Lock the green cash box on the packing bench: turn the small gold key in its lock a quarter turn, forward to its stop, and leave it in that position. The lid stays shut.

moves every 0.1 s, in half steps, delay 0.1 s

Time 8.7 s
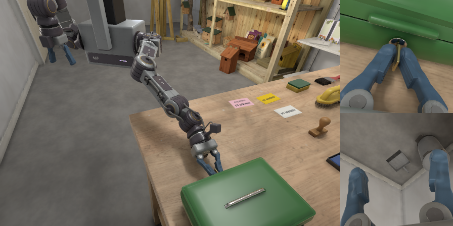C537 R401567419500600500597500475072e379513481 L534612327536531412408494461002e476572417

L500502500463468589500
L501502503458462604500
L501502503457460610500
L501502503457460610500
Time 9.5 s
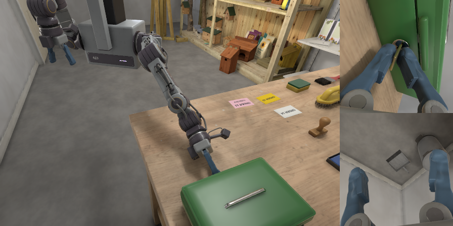C537 R401567418500600500597500475072e379513481 L534612327535531412482410461002e487560419

L501500503483482547500
L503500503487486536500
L503500503492490527500
L501502503494492519500
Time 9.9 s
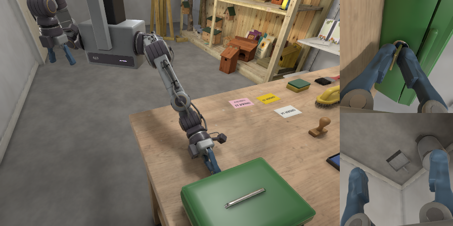C537 R401567418500600500597500475072e379513481 L534612327535531412510405470002e491558419

L501502503496494513500
hold
L500500500501502498500
hold
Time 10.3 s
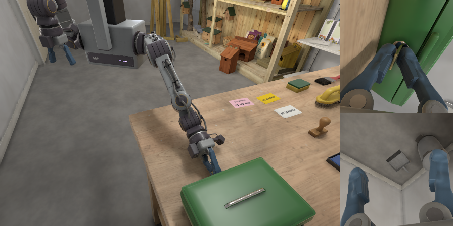C537 R401567418500600500597500475072e379513481 L534612327535531412517405473003e491558420

hold
hold
hold
L500500500502500501514
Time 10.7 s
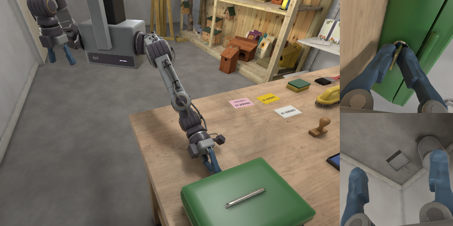C537 R401567419500600500597500475072e379513481 L534612327535531412514405472002e491558419

L500500500502500501511
hold
hold
L500500500
hold
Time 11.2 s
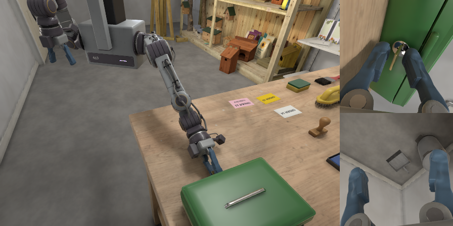C537 R401567419500600500597500475072e379513481 L534612327535532412514405472017e491558419

L498500506
L494498519
L487494534500500500503
L480486548
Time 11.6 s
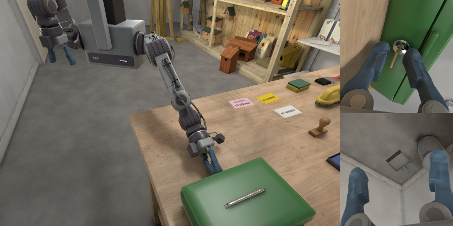C537 R401567419500600500597500475072e379513481 L533611330535532412514405472017e490555420

L475478559500500500515
L472468567
L471460571500500500526
L472452569
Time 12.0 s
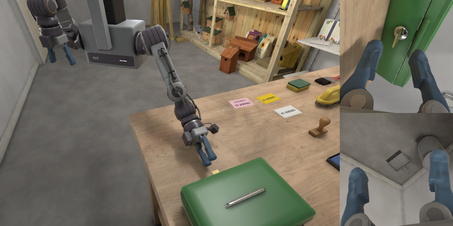C537 R401567419500600500597500475072e379513481 L529607340535532412514405472038e486544423

L474448563500500500534
L478446556
L483448547
L488456538
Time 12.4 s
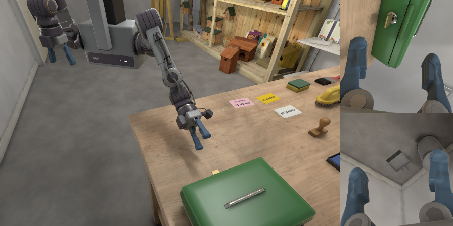C537 R401567419500600500597500475072e379513481 L525599350535532412515405472072e482533429

L492466527
L495478515
hold
hold
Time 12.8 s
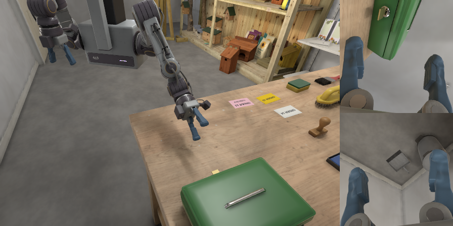C537 R401567419500600500597500475072e379513481 L524594353535532412514405472072e481529432

hold
hold
hold
hold
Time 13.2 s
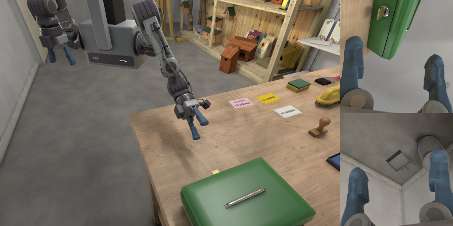C537 R401567419500600500597500475072e379513481 L524594353535532412514405472072e480528432

hold
hold
hold
hold
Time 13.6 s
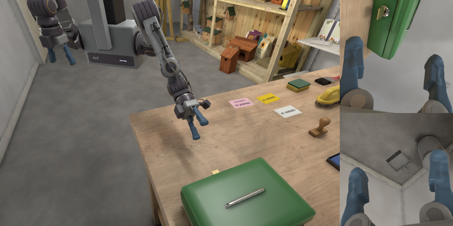C537 R401567419500600500597500475072e379513481 L524594353535532412514405472072e480528432

done
